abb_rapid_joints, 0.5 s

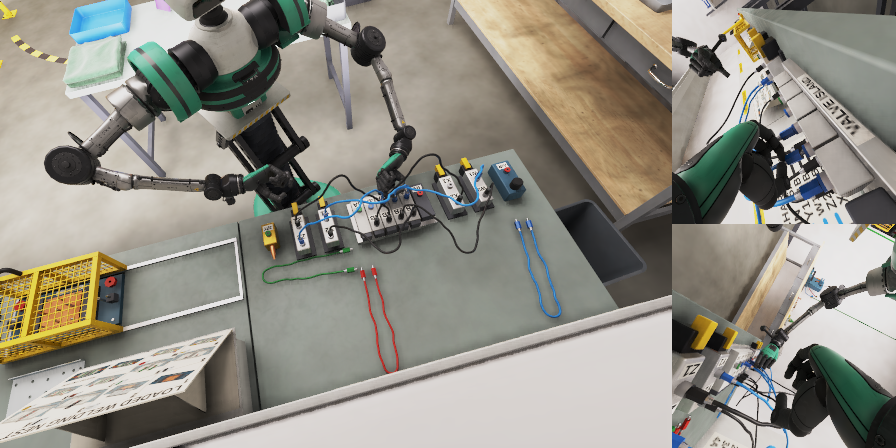R joints 4 87 -43 135 40 13 -67, 368 -128 181, 91 33 -26, -35 94 0, 12, tips 17 28 107, 17 66 108, 6 43 74, -10 40 66, -21 39 59. L joints 49 44 -73 71 -4 40 -26, 588 112 102, 88 -45 -13, 46 89 -1, 0, tips 14 -40 106, 19 -54 109, 7 -45 63, -10 -43 56, -22 -42 51. Torso joints 334. Base. Camera 900 -344 992, -38 26 -89, 69 71 -9
T_ROB_R: MoveAbsJ [4.4,86.6,-43.3,135.4,40.3,13.3,-66.6], vmax, fine, tool0;
T_ROB_R: g_MoveTo 11.7;
T_ROB_R: Set_thumb [17.0,28.0,106.8];
T_ROB_R: Set_index [17.3,66.0,107.7];
T_ROB_R: Set_middle [6.1,43.3,74.1];
T_ROB_R: Set_ring [-9.7,40.0,66.3];
T_ROB_R: Set_little [-21.3,38.9,59.5];
T_ROB_L: MoveAbsJ [48.6,44.5,-73.3,71.4,-3.9,39.6,-25.9], vmax, fine, tool0;
T_ROB_L: g_MoveTo 0.0;
T_ROB_L: Set_thumb [13.6,-39.7,106.4];
T_ROB_L: Set_index [19.0,-54.5,108.6];
T_ROB_L: Set_middle [6.5,-45.0,62.9];
T_ROB_L: Set_ring [-9.8,-43.1,56.0];
T_ROB_L: Set_little [-21.7,-41.8,50.6];
Set_torso [334.2];
Set_base [0.0,0.0,0.0];

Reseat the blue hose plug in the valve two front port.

T_ROB_R: MoveAbsJ [4.3,86.8,-43.3,135.5,40.5,13.4,-66.7], vmax, fine, tool0;
T_ROB_R: g_MoveTo 11.3;
T_ROB_R: Set_thumb [16.9,27.5,106.8];
T_ROB_R: Set_index [17.3,66.2,108.4];
T_ROB_R: Set_middle [6.1,43.5,73.9];
T_ROB_R: Set_ring [-9.7,40.0,66.4];
T_ROB_R: Set_little [-21.1,39.0,59.0];
T_ROB_L: MoveAbsJ [48.9,45.4,-73.4,72.3,-4.2,39.2,-25.2], vmax, fine, tool0;
T_ROB_L: g_MoveTo 4.3;
T_ROB_L: Set_thumb [18.3,-33.3,106.3];
T_ROB_L: Set_index [18.1,-60.8,107.7];
T_ROB_L: Set_middle [6.6,-43.5,71.6];
T_ROB_L: Set_ring [-9.7,-41.1,63.1];
T_ROB_L: Set_little [-20.7,-39.7,59.1];
